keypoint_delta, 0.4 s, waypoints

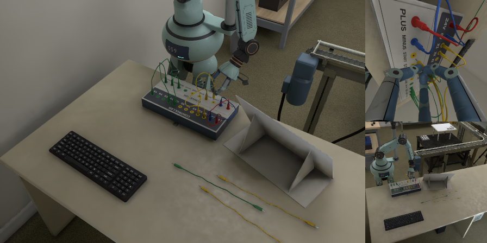R 142 1028 1197, -56 75 -35, -64 -66 -40, 6, tips 0 -17 147, 8 -3 141, -7 -2 141. Base. Camera 1147, 0 71 70, 100 0 0

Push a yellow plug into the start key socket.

R491501499519513502510510498t500501499i485498490m515498490 B500500500
